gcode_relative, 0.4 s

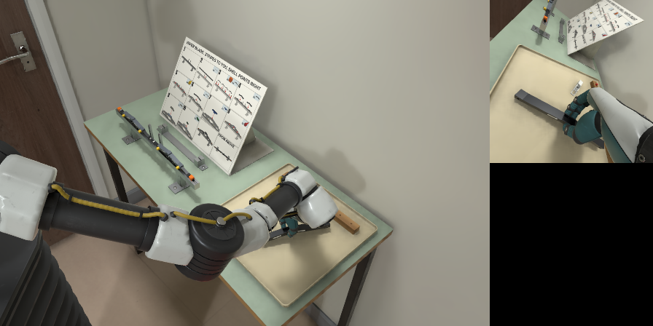R 319 -649 43, 0 -1 -100, 95 30 0, 12, tips 15 32 124, 24 59 126, 6 60 125, -9 40 60, -21 40 54. Base. Camera -365 -561 916, 73 3 -68, 4 -100 0

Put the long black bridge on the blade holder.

G91 G1 X59.5 Y32.1 Z57.4 A-0.1 B0.0 C-0.4 S0.0
M100 (ring) -0.9 1.6 -2.1
M100 (little) -0.5 2.1 -3.8
